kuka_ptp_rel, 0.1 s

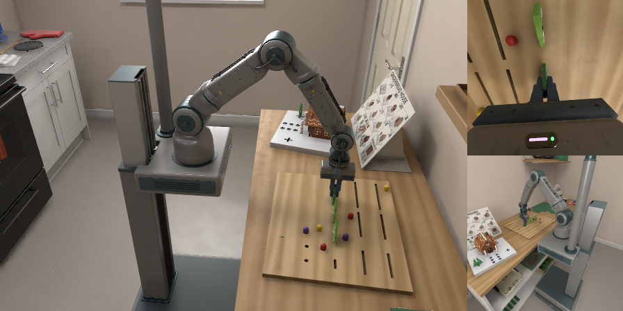R joints 9 43 2 105 -2 32 88, 563 -65 56, 0 0 -100, -100 5 0, 6. Torso joints 602. Base. Camera 359 -1272 984, -10 83 -55, 99 11 -1

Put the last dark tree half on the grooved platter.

PTP_REL {A1 -0.01, A2 -0.51, A3 0.00, A4 0.09, A5 0.04, A6 0.40, A7 -0.03}
GRIP(3.8)
